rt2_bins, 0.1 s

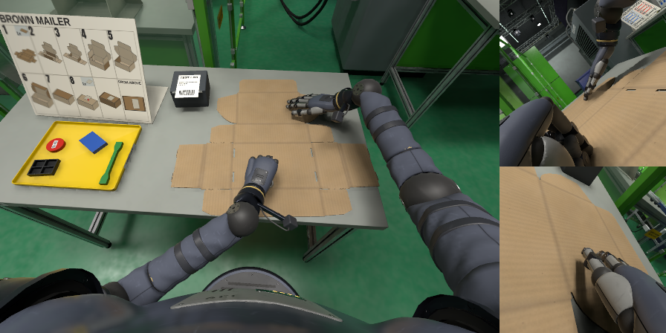R 679 -177 781, 4 4 -100, 60 79 6, 31, tips 56 103 75, 27 144 96, 3 156 99, -17 145 97, -40 123 85. L 457 -37 811, 56 -16 -82, -79 22 -58, 0, tips 21 -44 81, 17 -49 125, 6 -44 74, -10 -40 66, -22 -39 59. Camera 117 5 1374, 53 3 -85, 6 -100 0

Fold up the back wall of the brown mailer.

0 124 123 128 128 128 126 211 128 128 128 128 128 128 128 128 128 128 128 128 128 128 128 125 125 128 128 128 126 255 128 128 128 128 128 128 128 128 128 128 128 128 128 128 128
